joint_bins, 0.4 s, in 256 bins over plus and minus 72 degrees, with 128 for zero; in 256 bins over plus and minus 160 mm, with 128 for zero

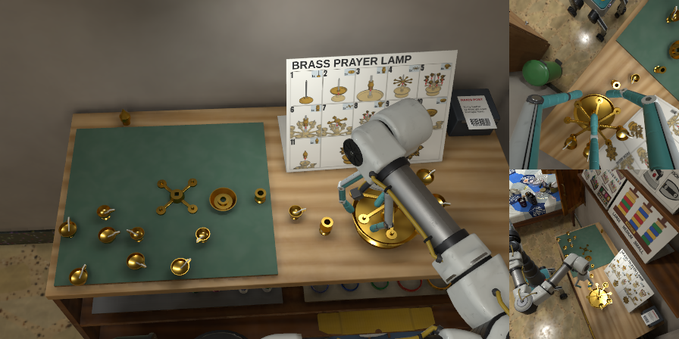R joints 78 93 -70 121 93 -95 18, 402 -521 205, 0 -1 -100, 99 17 0, 54, tips 0 -34 199, 29 17 199, -29 17 199. Torso joints 367. Base. Camera -124 -221 1183, 55 -6 -83, -7 -100 3

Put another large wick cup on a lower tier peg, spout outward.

125 117 130 145 127 127 163 79 128 128 128 128 128 128 128 128 128 128 128 128 128
